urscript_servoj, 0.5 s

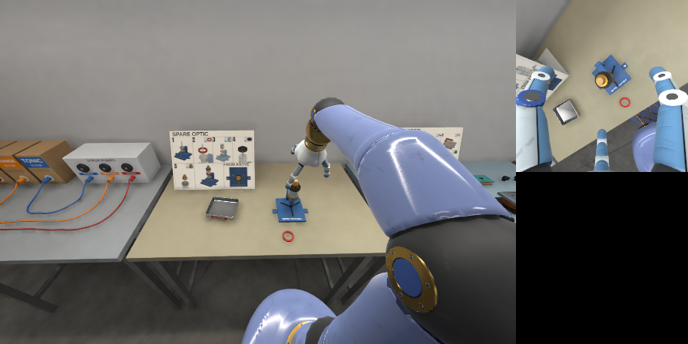R joints -9 -4 -11 101 -1 60 162, 495 -20 1120, 39 -2 -92, -88 -28 -37, 142, tips 0 -82 147, 71 41 147, -71 41 147. Torso joints 455. Base. Camera 26 149 1491, 78 -2 -63, -3 -100 0
servoj([-0.1570, -0.0758, -0.1911, 1.7636, -0.0172, 1.0476, 2.8322])
rq_move(0)
set_thumb([0.000, -0.082, 0.147])
set_index([0.071, 0.041, 0.147])
set_middle([-0.071, 0.041, 0.147])
set_torso([0.455])
set_base([0.000, 0.000, 0.0000])

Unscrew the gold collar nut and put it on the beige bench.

servoj([-0.1609, -0.0694, -0.1799, 1.7550, -0.0206, 1.0331, 2.8752])
set_base([0.000, 0.000, -0.0001])
